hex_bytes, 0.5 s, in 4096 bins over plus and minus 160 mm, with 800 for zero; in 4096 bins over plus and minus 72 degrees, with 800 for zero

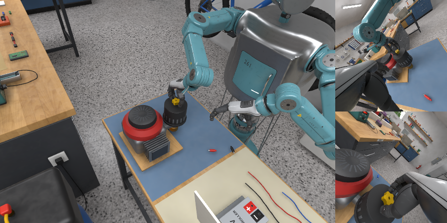R 63 638 675, 0 100 0, -56 0 83, 41, tips 16 19 125, 21 75 126, 4 74 125. L 257 593 514, -10 99 3, 94 11 -32, 96, tips 15 21 118, 21 -115 119, 4 -116 120. Base. Camera 846, 3 72 69, 100 -4 0

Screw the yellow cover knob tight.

8048018057FC80443A8EF7F381C8008067F080D800800800800800800800800800000800800800800800800800800800800800800
